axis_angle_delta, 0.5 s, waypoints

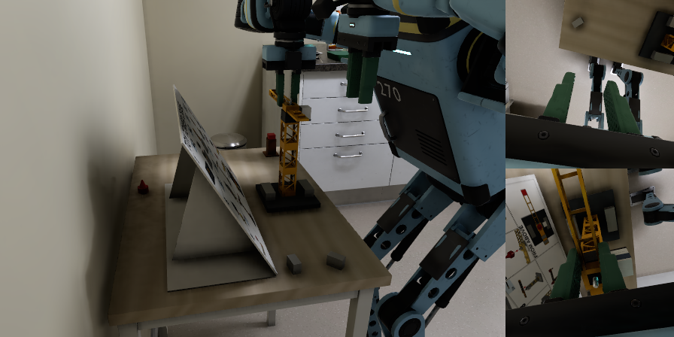R 373 -57 239, 0 1 -100, -100 5 0, 21. L 338 203 312, 0 1 -100, -3 -100 -1, 35. Base. Camera 668 781 456, -23 -89 -40, -97 25 1

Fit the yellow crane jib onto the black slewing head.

right position: 0.0 0.0 1.3; rotation: -0.30 -0.16 -0.94 1.7; gripper: 3.3
